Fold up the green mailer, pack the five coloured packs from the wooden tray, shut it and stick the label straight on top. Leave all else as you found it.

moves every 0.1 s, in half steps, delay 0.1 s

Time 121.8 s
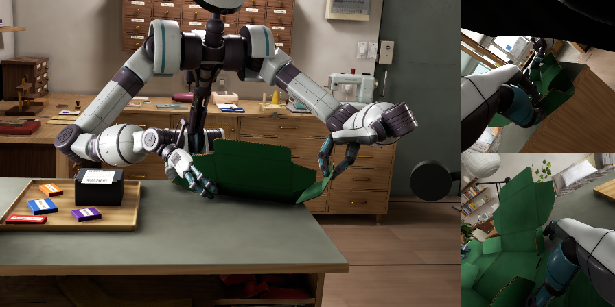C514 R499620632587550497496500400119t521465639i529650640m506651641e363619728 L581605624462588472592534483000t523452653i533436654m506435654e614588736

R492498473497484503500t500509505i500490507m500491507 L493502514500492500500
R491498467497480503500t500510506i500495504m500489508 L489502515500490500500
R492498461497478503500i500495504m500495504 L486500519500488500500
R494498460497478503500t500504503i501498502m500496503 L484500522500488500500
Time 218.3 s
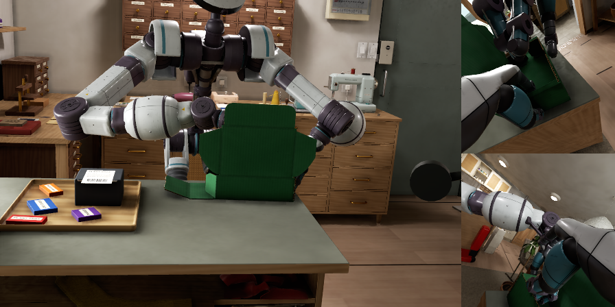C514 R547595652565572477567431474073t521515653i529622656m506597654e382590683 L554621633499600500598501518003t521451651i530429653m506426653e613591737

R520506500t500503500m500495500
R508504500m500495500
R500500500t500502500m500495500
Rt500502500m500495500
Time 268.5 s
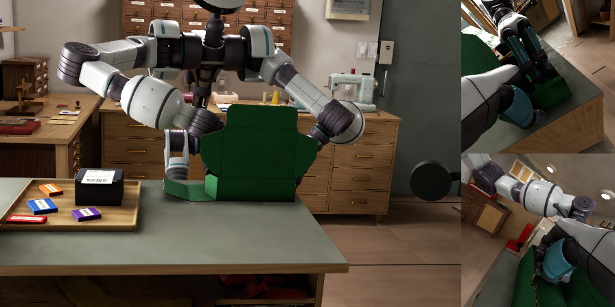C514 R538611645550587503587450506004t522546653i530570654m506570654e385541665 L553620631499600500599501510003t522453652i529429653m506430653e610589732

hold
hold
hold
R499500506i500499501
Rt501499500
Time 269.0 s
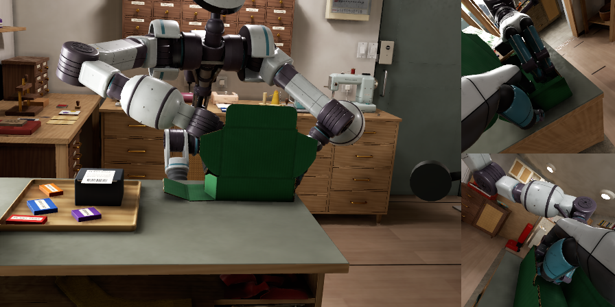C514 R538611646550587503587450505004t521546653i530571655m506570654e385540665 L553620631499600500599501510003t522453652i529429653m506430653e610589733

R500500508
R500502508
R500502508i501498499
hold
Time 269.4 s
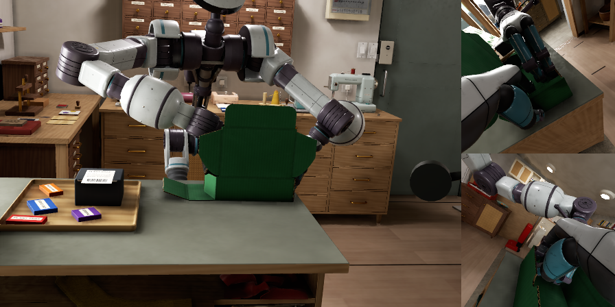C514 R538611646550587503587450505004t521546653i529571655m506570654e385540665 L552620631499600500600501510003t522453652i529429653m506429653e610589733

hold
R500502508
R498502511i500498499
R499500513
R499500513
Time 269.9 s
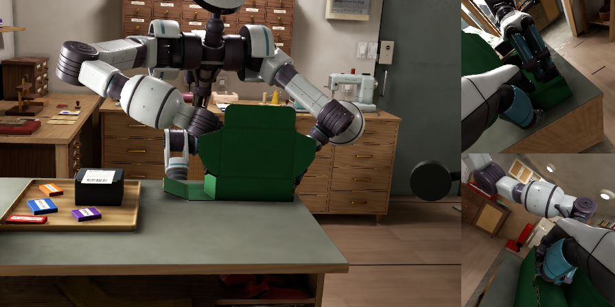C514 R538611647550587503587450505004t521546653i530570655m506570654e385540665 L552620631499600500600501510003t522453652i529429653m506429653e610589733

Ri501498499 Lt500484494i500509497m501508497
hold
Rt501500499
hold
R501500504
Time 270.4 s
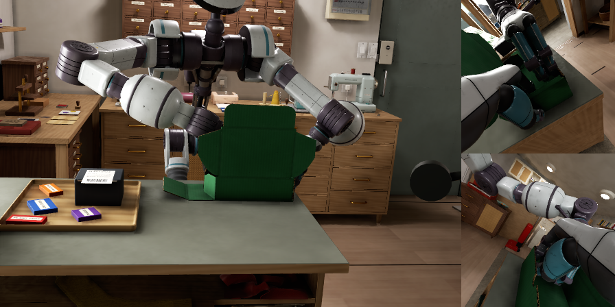C514 R538611647550587503587450505004t521546652i530570654m506570654e385540665 L552620631499600500600501510003t522453652i530429653m506429653e610589733

R502500498500502500500i500499499
R500494490500504500500t500503499i500497499m500498499
R498476490t501508498i499495498m500497498
R498460492500504498500t501513496i499492497m500495498
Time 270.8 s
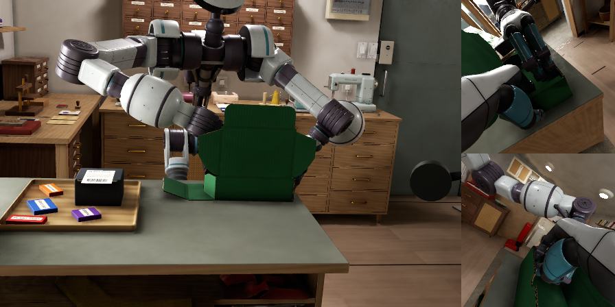C514 R538609646550587502587450503000t522548652i530568653m506569654e385538665 L552620631499600500600501510003t522453652i530429653m506429653e610589733

R508456500498512492500t501512496i499493497
R518464506497522486500t501509497i500494498
R523474511496528482500t501506498i500495499
R523482511498530480500t501505499i500496499m500501500
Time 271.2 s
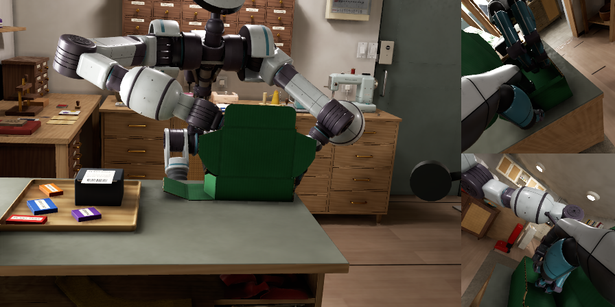C514 R541600647556582493582443493000t522553651i530567653m506565652e382535666 L552620631499600500600501510004t522453652i530429653m506429653e610589733

R525488511498530480500t500493503i500503502m500505502e495540503
R525490511496530480500e502544502
R522492509496524482500e506540501
R516494507497518486500
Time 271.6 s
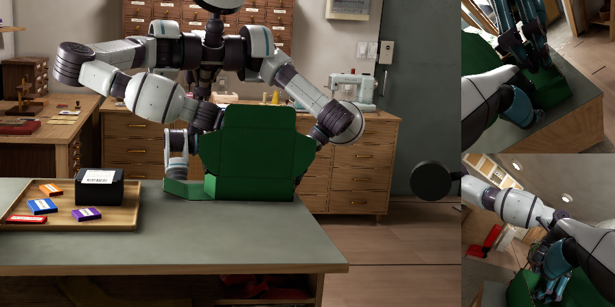C514 R546597648564574480571433479003t522547653i530570655m506570654e383543666 L552620631499600500600501510004t522453652i530429653m506429653e610589733

R511496504498514490500
R507496503499510494500
R504500501
R504500499500502498500
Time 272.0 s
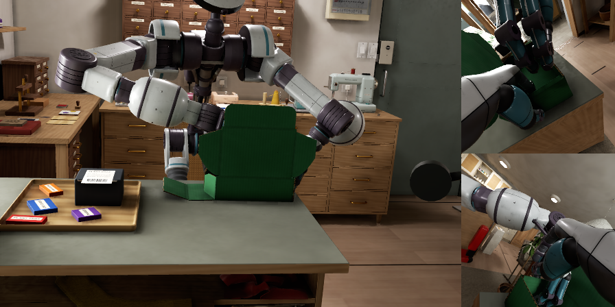C514 R547596649565571475567430475003t522546653i530570655m506570654e384546666 L552620631499600500600501510004t522453652i530429653m506429653e610589733

hold
hold
R507514494
R512526491
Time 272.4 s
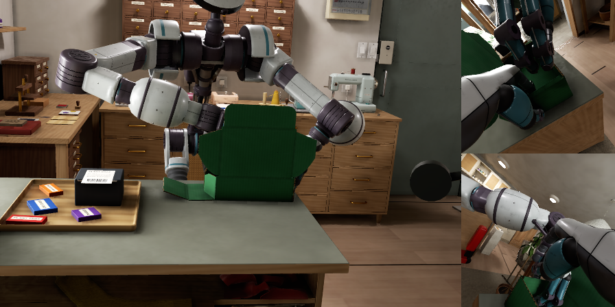C514 R548597649566571474566429475003t522546653i530570655m506570654e384547666 L552620631499600500600501510004t522453652i530429653m506429653e610589733

R510532492
R505528495
R500524498
R498520498e500514502
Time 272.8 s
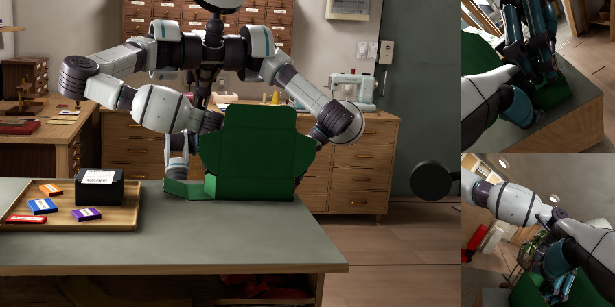C514 R549602648566571474566429475000t522550652i530570655m506570654e385552666 L552620631499600500600501510004t522453652i530429653m506429653e610589733

R499522496t499494501e500512502
R499524496t499492502e501518504
R499528496t499488503e499518504
R499530496t498485504
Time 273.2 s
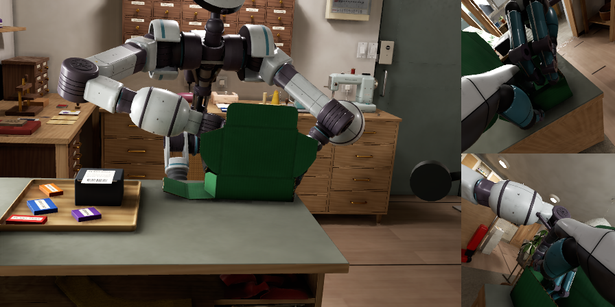C514 R548604648566571474566429475000t523557650i530572656m506570654e385554667 L553620631499600500599501510004t521453652i530429653m506429653e610589733

Rt498481505
R503524495t497478506i500498499
Rt497475507
Rt497472507
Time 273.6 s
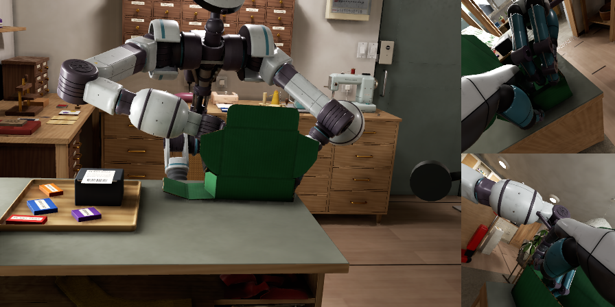C514 R548604648566570474566429475000t523558649i530573655m506570654e384555667 L553620631499600500599501510004t521453652i530429653m506429654e610589733

Rt497470507
Rt497467507 Lt501485495i500509497m500509496
Rt497465507
Rt497463507
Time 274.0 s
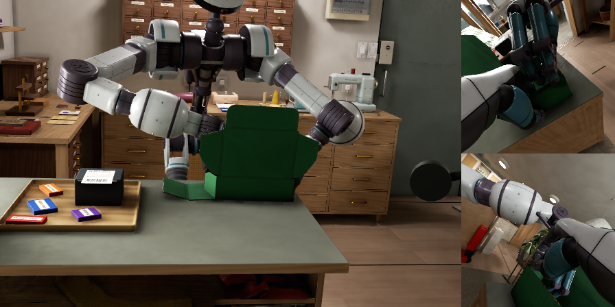C514 R548604648566570474565429475000t522556649i530572655m506570654e384555667 L553620631499600500599501510004t521453652i530429653m506429654e610589733

Rt497462507
Rt496460507
Rt496458506
Rt497458506
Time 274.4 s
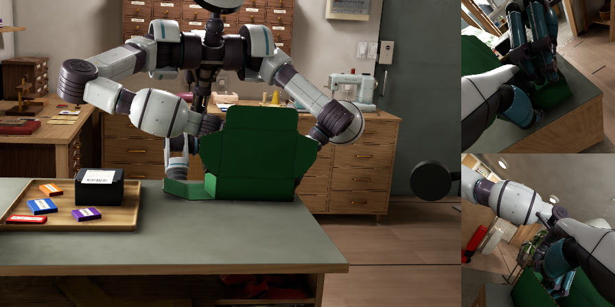C514 R548603648567570474565429475000t522554651i530571655m506570654e384554667 L553620631500600500599500510004t521453652i530428653m506429654e610589733

Rt497457506
Rt497457506
R501532496t497456505
R501538496t497456504
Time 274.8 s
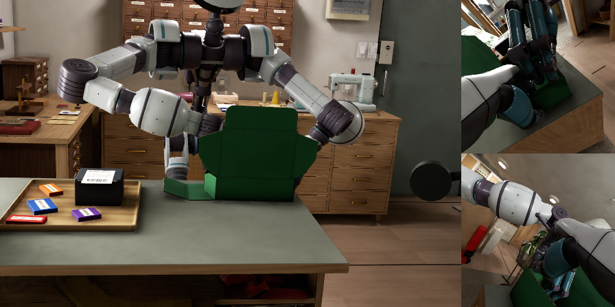C514 R548603648567570474565428475000t522552652i530571655m506570654e384554667 L552620631500600500599500510004t521453652i530428653m506429654e610589733

R501542496t497455504
R503542495t497453505
R503542495t497452505
Rt497451505
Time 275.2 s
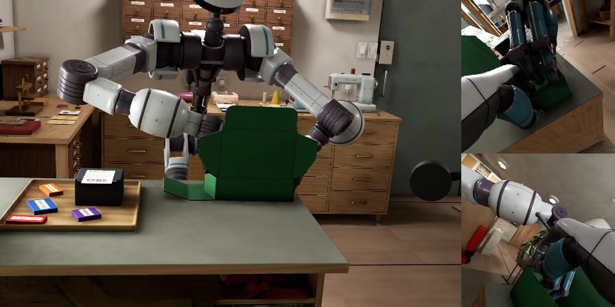C514 R548603648567570474565428475000t522553651i530571655m506570654e384555667 L553620631500600500599500510004t521453652i530428653m506429654e610589733

hold
hold
hold
hold
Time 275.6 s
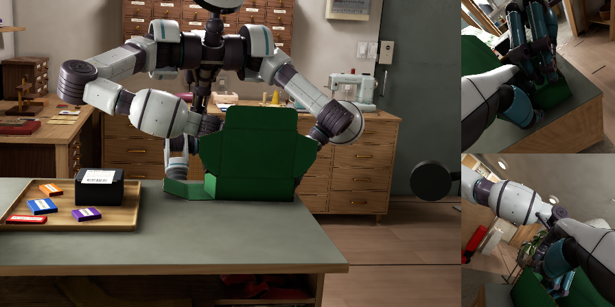C514 R548604648567570474565428475000t523553651i530571655m506570654e384555668 L553620631500600500599500510004t521453652i530428653m506429654e610589733

Lt501491497i500506498m500506497
L499506496t500499500i500501500m500501500
Rt497451505 L497504497t500501500i500499500m500499500
L497502497
R503540497 L497502497t500500499i500499500m500499500
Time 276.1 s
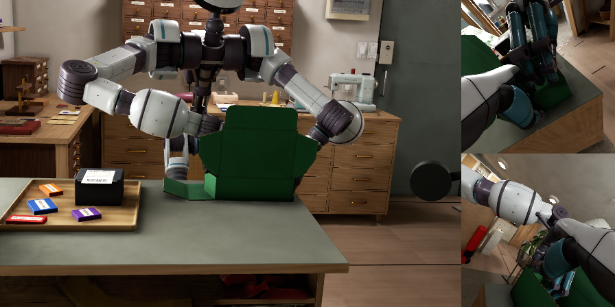C514 R548604648567570474565428475000t523553651i530571655m506570654e384555668 L552620631500600500599500510007t521455652i530428654m505428654e610589732

R503538497 L499502494t501500499i500498500m500498500
R505530497 L499502494t501501499i500496500m500496500
R505520497t498451505 Li500498500
R506510499
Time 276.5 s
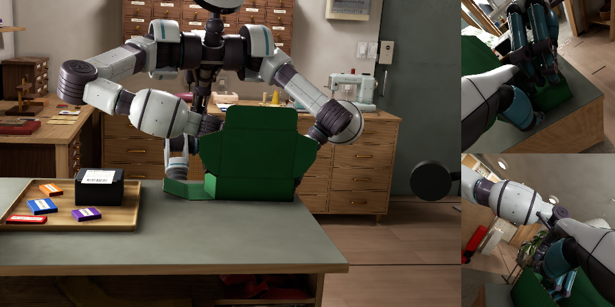C514 R548603648567570474565428475000t522551651i530571655m506570654e384555667 L552620631500600500599500510013t521458652i530425654m505425654e610589732

R504502499e505480493
R498494502e503478495
R493488504t499462502e495474497
R491486504t499468501e496476499 Lt500502501i500499500m500498500
